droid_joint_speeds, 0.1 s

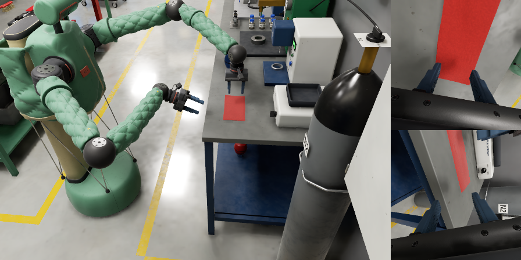R joints 81 49 -93 128 12 -80 0, 769 -144 907, 91 -1 -41, 41 -1 91, 60. L joints 106 11 -114 66 113 -78 -40, 950 -38 939, 0 0 -100, -100 -1 0, 56. Torso joints 557. Camera 954 -1377 1813, -13 75 -65, 99 13 -5

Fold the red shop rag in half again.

[-0.33, -0.21, -0.16, -0.09, -1.23, -0.20, 0.32, 0.45, -0.18, -0.19, 0.04, -0.16, -0.09, 0.06, 0.07, 0.49, 0.003]
